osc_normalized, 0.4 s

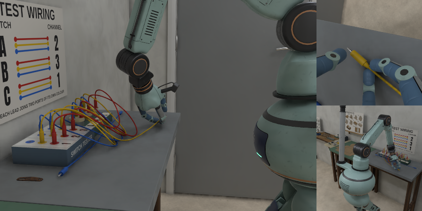R 364 -170 26, -23 -56 -79, 29 74 -61, 27, tips 0 -45 147, 9 4 147, -8 4 147. Base. Camera 224 885 308, 13 -97 -22, -99 -14 0

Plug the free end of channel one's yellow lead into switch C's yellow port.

[0.001, 0.013, 0.021, -0.455, 0.182, 0.001, 0.66, 0.000, 0.000, 0.000, 0.000, 0.000, 0.000, 0.000, 0.000, 0.000, 0.000, 0.000, 0.000]
